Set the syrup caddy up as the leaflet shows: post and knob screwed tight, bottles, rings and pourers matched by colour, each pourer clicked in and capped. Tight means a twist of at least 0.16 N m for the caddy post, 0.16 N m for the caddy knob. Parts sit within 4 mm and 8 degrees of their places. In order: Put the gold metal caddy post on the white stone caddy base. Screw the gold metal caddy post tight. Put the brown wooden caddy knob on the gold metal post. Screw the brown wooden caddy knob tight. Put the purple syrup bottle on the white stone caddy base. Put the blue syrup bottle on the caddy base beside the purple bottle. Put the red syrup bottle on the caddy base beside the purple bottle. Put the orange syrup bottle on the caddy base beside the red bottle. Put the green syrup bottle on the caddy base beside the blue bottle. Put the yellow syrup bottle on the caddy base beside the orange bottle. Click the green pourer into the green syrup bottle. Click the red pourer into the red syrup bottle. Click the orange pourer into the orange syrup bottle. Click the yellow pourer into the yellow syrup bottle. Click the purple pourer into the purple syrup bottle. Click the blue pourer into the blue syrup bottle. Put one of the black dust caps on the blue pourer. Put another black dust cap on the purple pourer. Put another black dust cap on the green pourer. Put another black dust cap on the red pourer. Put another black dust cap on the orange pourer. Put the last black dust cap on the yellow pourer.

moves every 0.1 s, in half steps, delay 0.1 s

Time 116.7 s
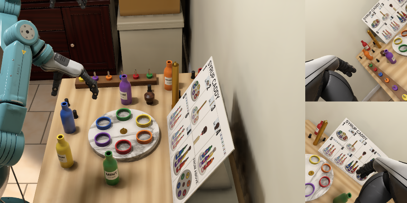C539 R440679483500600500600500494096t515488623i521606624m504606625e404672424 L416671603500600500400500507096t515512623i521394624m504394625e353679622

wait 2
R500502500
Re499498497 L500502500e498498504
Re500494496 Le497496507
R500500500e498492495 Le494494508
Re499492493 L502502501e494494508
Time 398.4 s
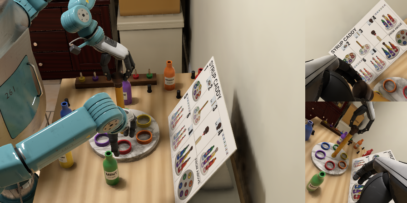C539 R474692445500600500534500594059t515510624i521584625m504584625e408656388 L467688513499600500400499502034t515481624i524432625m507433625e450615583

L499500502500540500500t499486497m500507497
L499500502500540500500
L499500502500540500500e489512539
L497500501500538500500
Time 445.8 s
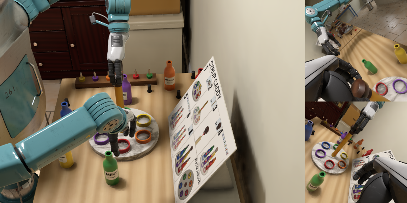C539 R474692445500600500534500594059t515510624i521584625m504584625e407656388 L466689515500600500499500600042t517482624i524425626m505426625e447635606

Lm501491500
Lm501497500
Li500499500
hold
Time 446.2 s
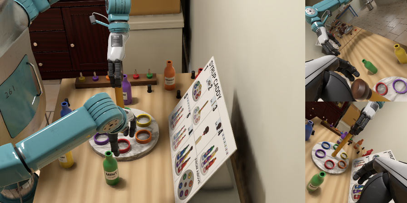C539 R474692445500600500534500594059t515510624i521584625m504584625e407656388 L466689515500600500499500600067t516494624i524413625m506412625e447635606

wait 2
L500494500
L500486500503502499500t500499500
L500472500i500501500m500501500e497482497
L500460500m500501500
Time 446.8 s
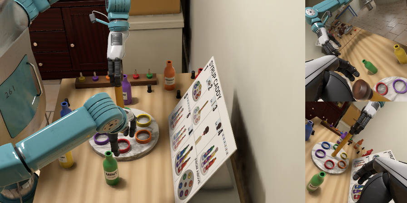C539 R474692445500600500534500594059t515510624i521584625m504584625e407656388 L466687515500600501500499600067t516494624i524413625m506412625e447635606

L499452506500498500500t500495500i500502500m500502500
L501452518499496502500t500498500m500502500
L501474545499488502500t500496500i500503500m500502500
L502500572502480501500t499499500i500502500m500502500
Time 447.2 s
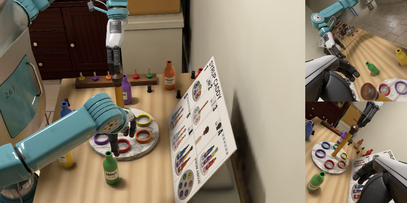C539 R474692445500600500534500594059t515510624i521584625m504584625e407656388 L467678518500600500498500600062t516491624i524414625m506414625e445631607

L499516592502474501500t500496500e439524571
L499524598500472500500t500499500i500501500m500502500
L498532596500474500500t500497500i500502500
L498540590500474500500t499500500m500502500
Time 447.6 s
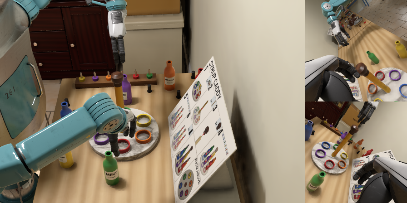C539 R474692445500600500534500594059t515510624i521584625m504584625e408656388 L467682537500600500479500598057t515489624i524416625m506416625e433637622

L497554578502476501500t500497500
L497564565502478501500t500499500i500501500m500502500
L500576548502482501500t500497500i500502500
L502582538500486500500t500501500i500501500
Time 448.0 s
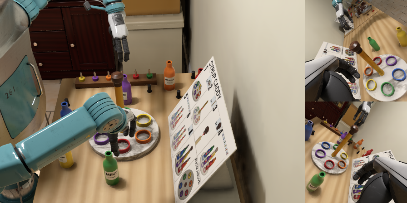C539 R474692445500600500534500594059t515510624i521584625m504584625e408656388 L466694552499600500462499593054t515487624i524418625m506418625e419648632

L503582528500488500500t500501500i500501500m500501500
L503574523501490498500t500500499
L501560518501492498500t500500499
L500546513500494500500t500499500
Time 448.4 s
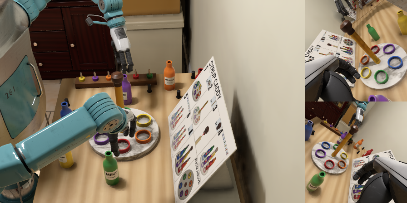C539 R474692445500600500534500594059t515510624i521584625m504584625e408656388 L467710558500600501455499589053t515487624i524419625m506419625e413653635

L500532509500496500500t500500501
L499520506
L500510504500498500500
hold
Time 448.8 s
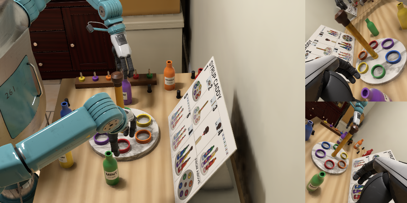C539 R474692445500600500534500594059t515510624i521584625m504584625e408656388 L466716560499600501453499588052t515487625i524419625m506419625e412654635

hold
hold
L500504500t500498500i500501500m500501500
L501510498t500494499i500503500m500503499
L501518498t500497500i500504500m500504500
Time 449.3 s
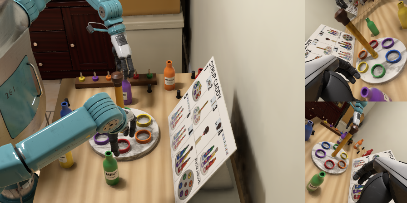C539 R474692445500600500534500594059t515510624i521584625m504584625e408656388 L467717560500600500452499588051t515486625i524419625m506420625e412654635

L501524498t500495500m500503500
L500526500t500499500
L500522500t500498500i500502500m500501500
L500518500t500492498i499505499m500504499
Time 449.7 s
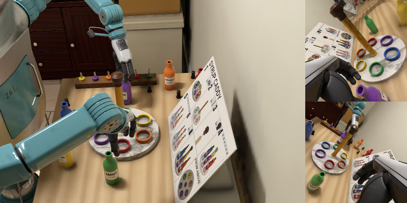C539 R474692445500600500534500594059t515510624i521584625m504584625e408656388 L467722560499600500452499588043t515481625i524423625m506423625e414655635

L500514500t500499500i500501500m500501500
Lt500502500i500501500m500501500
L500502500500498500500
hold
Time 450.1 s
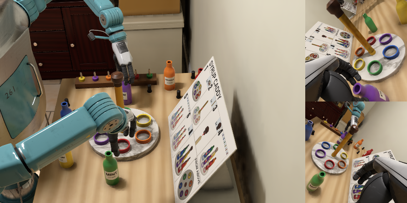C539 R474692445500600500534500594059t515510624i521584625m504584625e408656388 L467724560499600500452499588040t515480624i524425625m506425625e414655634

Lt500501500m500501500
Lt500495500i500502500m500502500
Lt500498500
Lt500497500
Lt500490498i500505499m500505499
Lt500499500i500501500m500501500
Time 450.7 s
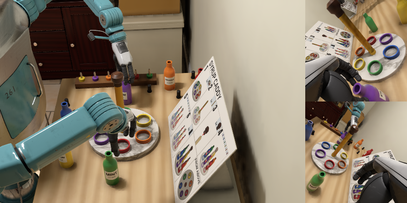C539 R474692445500600500534500594059t515510624i521584625m504584625e408656388 L467724560499600500451499587036t515478624i524427625m506427625e414655634

Lt500493499i500504500m500504500
Lt500505501i500499501m500499501
Lt500498501i500504501m500504501
Li500504500m500504500
Lt500496500i500506500m500505500
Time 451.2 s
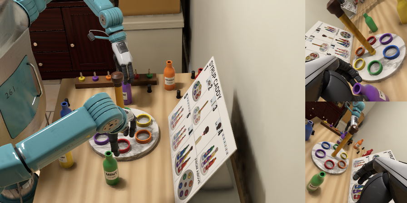C539 R474692445500600500534500594059t515510624i521584625m504584625e408656388 L467724560499600500451499587030t515475624i524430626m506430625e414655634

Lt500495500i500507500m500506500
Lt500495500m500505500
Li500506500m500505500
Lt500501500i500502500m500506500
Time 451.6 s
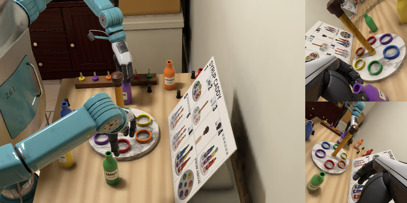C539 R474692445500600500534500594059t515510624i521584625m504584625e408656388 L467724560499600500451499587018t515470625i524438626m506437626e414655634

hold
Lt500494499i499504499m500502499
Lt501485496i499508497m500503497
Lt501481495i499509497m500504497
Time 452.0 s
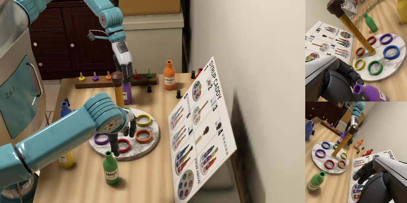C539 R474692445500600500534500594059t515510624i521584625m504584625e408656388 L467724560500600500451499587017t515472625i524440626m506440626e414655634

Lt501484495m500506497
hold
Lt502484495m499508497
hold
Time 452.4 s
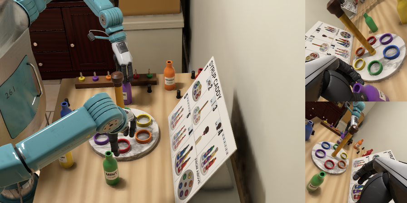C539 R474692445500600500534500594059t515510624i521584625m504584625e408656388 L467724560500600500451499587014t515469624i525441626m507439625e414655634

hold
L500496500
L500492500
L501488498
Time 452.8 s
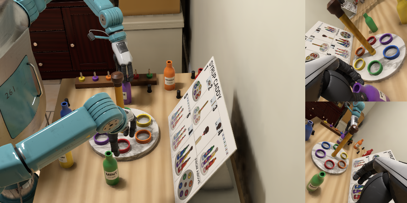C539 R474692445500600500534500594059t515510624i521584625m504584625e408656388 L467724560499600500451499587013t515468624i525440626m506440625e414655634

L501486498
L500488500
L500490500t503484495i497510497
L500492500t503482494i497511496m500509496
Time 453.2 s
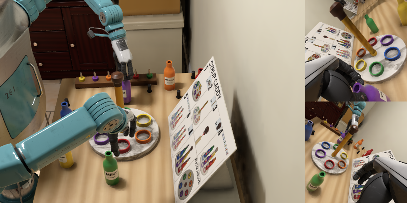C539 R474692445500600500534500594059t515510624i521584625m504584625e408656388 L467722560499600500451499587013t515468624i525440626m506440625e414655635

Lt503480494i497512496
Lt503480493
hold
hold
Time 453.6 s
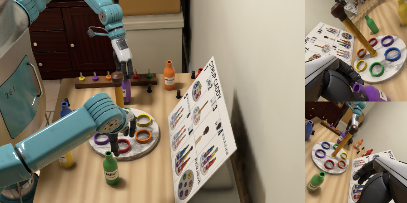C539 R474692445500600500534500594059t515510624i521584625m504584625e408656388 L467721560499600500451499587013t515468624i524440626m506440625e413655635

L498496499500502500500
L498490499500504500500
L498482499500506500500
L497476497500508500500
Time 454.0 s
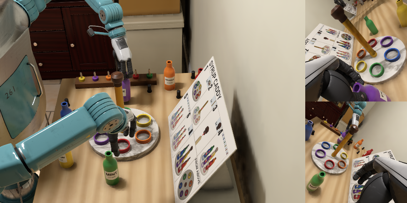C539 R474692445500600500534500594059t515510624i521584625m504584625e408656388 L467720560500600500453499588013t515468624i524440626m506440625e413654635

L494468495500512500500
L490462493500514500500
L488460488500518500500
L485464484500520500500
